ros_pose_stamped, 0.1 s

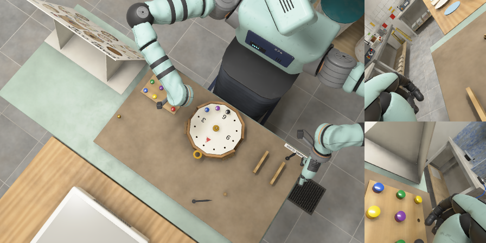R 406 -238 65, 0 1 -100, -62 -78 0, 14, tips 14 20 91, 14 58 92, 5 37 62. L 421 332 142, 0 0 -100, -94 -33 0, 24, tips 14 -14 90, 13 -65 92, 5 -36 62. Base. Camera 753 43 1289, -21 -13 -97, -57 82 1
right_pose: {position: {x: 0.4058, y: -0.2378, z: 0.0650}, orientation: {x: -0.944, y: 0.329, z: 0.003, w: 0.002}}
right_gripper: {position: 0.0144}
right_thumb: {thumb_x: 0.0141, thumb_y: 0.0204, thumb_z: 0.0906}
right_index: {index_x: 0.0140, index_y: 0.0582, index_z: 0.0919}
right_middle: {middle_x: 0.0048, middle_y: 0.0366, middle_z: 0.0625}
left_pose: {position: {x: 0.4206, y: 0.3317, z: 0.1422}, orientation: {x: -0.816, y: 0.579, z: 0.000, w: 0.001}}
left_gripper: {position: 0.0243}
left_thumb: {thumb_x: 0.0137, thumb_y: -0.0136, thumb_z: 0.0905}
left_index: {index_x: 0.0132, index_y: -0.0648, index_z: 0.0916}
left_middle: {middle_x: 0.0052, middle_y: -0.0362, middle_z: 0.0620}
base: {forward: 0.0000, left: 0.0000, turn_left: 0.000}

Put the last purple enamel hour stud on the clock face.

right_pose: {position: {x: 0.4133, y: -0.2699, z: 0.0506}, orientation: {x: -0.944, y: 0.329, z: 0.000, w: -0.002}}
right_gripper: {position: 0.0145}
right_thumb: {thumb_x: 0.0141, thumb_y: 0.0203, thumb_z: 0.0906}
right_index: {index_x: 0.0139, index_y: 0.0582, index_z: 0.0918}
right_middle: {middle_x: 0.0047, middle_y: 0.0367, middle_z: 0.0627}
left_pose: {position: {x: 0.4206, y: 0.3316, z: 0.1422}, orientation: {x: -0.816, y: 0.578, z: 0.000, w: 0.001}}
left_gripper: {position: 0.0250}
left_thumb: {thumb_x: 0.0136, thumb_y: -0.0134, thumb_z: 0.0904}
left_index: {index_x: 0.0131, index_y: -0.0648, index_z: 0.0916}
left_middle: {middle_x: 0.0052, middle_y: -0.0364, middle_z: 0.0617}
base: {forward: 0.0001, left: 0.0000, turn_left: 0.000}
